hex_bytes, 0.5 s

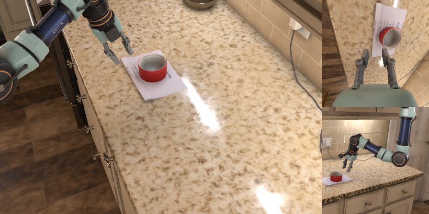R -134 649 861, 26 95 16, 81 -31 50, 36. Base. Camera 771, -3 71 70, 100 4 0

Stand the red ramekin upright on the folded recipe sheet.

done
